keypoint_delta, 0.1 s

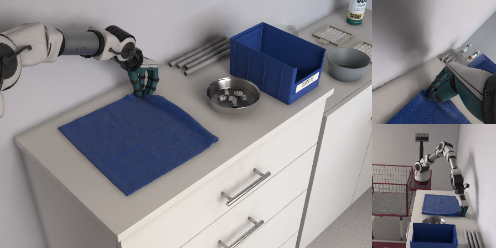R -130 811 1182, -1 100 -1, 48 2 87, 1, tips 15 36 126, 22 53 126, 4 52 126, -13 47 122. Camera 1783, 0 62 78, 100 0 0

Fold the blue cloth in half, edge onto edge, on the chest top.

R489467481504500505499500497t501513496i499491497m500497499r500500500
